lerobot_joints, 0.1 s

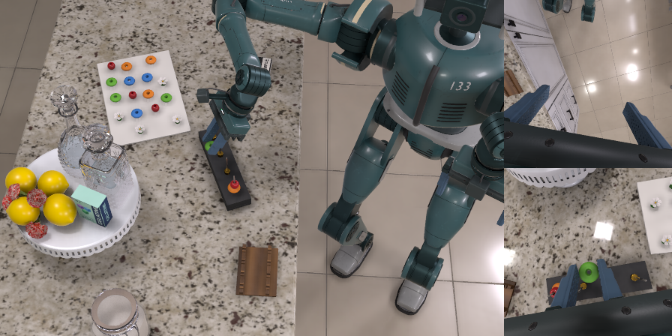R joints 107 72 -95 119 -110 93 81, 457 -375 130, 40 -30 -87, -59 -81 1, 28. L joints 135 35 -98 77 -57 115 -133, 434 207 353, 0 0 -100, 0 100 0, 110. Torso joints 377. Base. Camera 1266 259 1526, -48 -31 -83, -55 84 0
{"right_j1.pos": 107.3, "right_j2.pos": 72.3, "right_j3.pos": -95.3, "right_j4.pos": 119.2, "right_j5.pos": -109.5, "right_j6.pos": 93.4, "right_j7.pos": 80.6, "right_grip.pos": 26, "left_j1.pos": 135.0, "left_j2.pos": 34.9, "left_j3.pos": -97.9, "left_j4.pos": 76.9, "left_j5.pos": -56.8, "left_j6.pos": 115.2, "left_j7.pos": -133.0, "left_grip.pos": 100, "t1.pos": 376.7, "forward.pos": 0.0, "left.pos": 0.0, "turn_left.pos": 0.0}

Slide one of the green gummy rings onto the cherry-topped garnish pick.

{"right_j1.pos": 107.9, "right_j2.pos": 68.8, "right_j3.pos": -95.9, "right_j4.pos": 119.7, "right_j5.pos": -107.9, "right_j6.pos": 89.4, "right_j7.pos": 76.5, "right_grip.pos": 18, "left_j1.pos": 135.0, "left_j2.pos": 34.9, "left_j3.pos": -97.9, "left_j4.pos": 76.8, "left_j5.pos": -56.8, "left_j6.pos": 115.3, "left_j7.pos": -133.0, "left_grip.pos": 100, "t1.pos": 376.5, "forward.pos": -0.2, "left.pos": 0.2, "turn_left.pos": 0.0}
